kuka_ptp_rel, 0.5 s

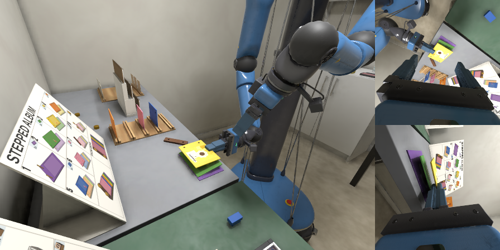R joints -16 -17 64 -107 -73 -135, 356 -349 35, 64 -77 0, 0 0 100, 2. L joints -42 41 62 25 -100 -71, 451 -250 216, -27 -33 -91, 87 -49 -8, 94. Torso joints 732. Base. Camera 917 -334 458, -85 -15 -50, -18 98 2

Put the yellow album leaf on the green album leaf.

R: PTP_REL {A1 -0.21, A2 1.83, A3 -4.42, A4 -0.59, A5 -0.90, A6 2.55}
R: GRIP(0.0)
L: PTP_REL {A1 -0.02, A2 -0.03, A3 0.07, A4 -0.01, A5 -0.02, A6 0.03}
